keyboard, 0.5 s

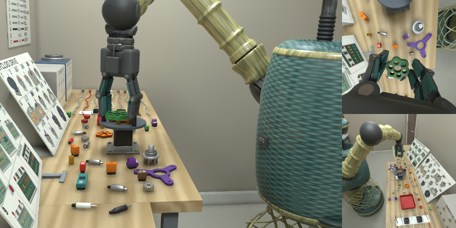R -117 196 844, -1 100 1, 96 1 -27, 61. Camera 375, 1 23 97, 100 -5 0

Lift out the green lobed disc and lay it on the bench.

> d6 f31 s123 x6
